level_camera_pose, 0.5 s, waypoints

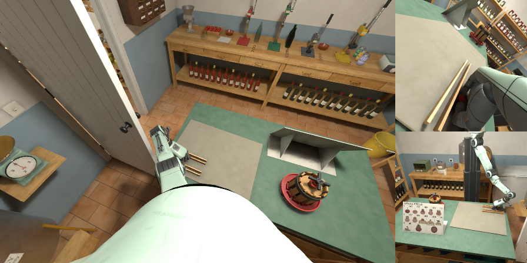R -112 934 466, -3 100 -8, 93 0 -37, 9, tips 22 35 129, 24 75 131, 8 52 90, -13 49 80. Base. Camera 944, 0 80 60, 100 0 0
R472733367497600492593500463009t500500500i500500500m500500500r500500500 B500500500

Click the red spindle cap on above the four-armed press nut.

R472733366497600492593500463000t502514494i503486493m500499496r500500496
